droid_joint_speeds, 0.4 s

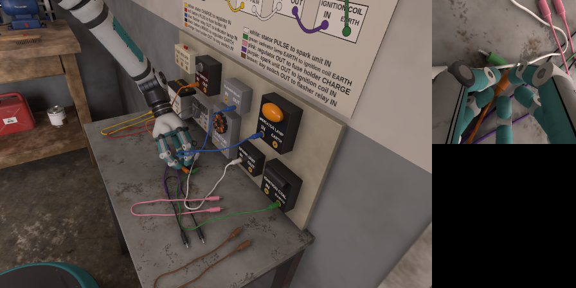R joints 6 56 91 -58 53 -123, 599 -223 28, -10 -66 -74, -96 26 -10, 23, tips 0 -20 147, 19 -6 147, 12 16 147, -11 15 147, -19 -6 147. Torso joints 705. Base. Camera 216 -711 553, 59 55 -59, 71 -70 5

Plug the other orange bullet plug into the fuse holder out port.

[0.00, 0.02, -0.01, -0.01, -0.01, 0.01, 0.86, 0.000, 0.000, -0.003, 0.000, 0.000, 0.000, 0.000, 0.000, 0.000, 0.000, 0.000, 0.000, 0.000, 0.000, 0.000, 0.000, 0.000, 0.000, 0.000]
